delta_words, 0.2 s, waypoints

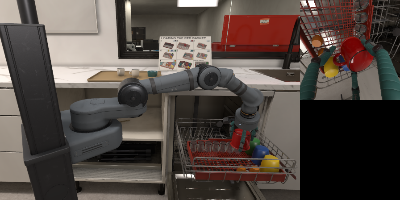R 476 512 816, 16 93 33, -58 -19 80, 96. Base. Camera 958, 0 33 94, 100 0 0

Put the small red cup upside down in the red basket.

R right 1 down 3 away 1 tipaway 0 close 9 B500500500
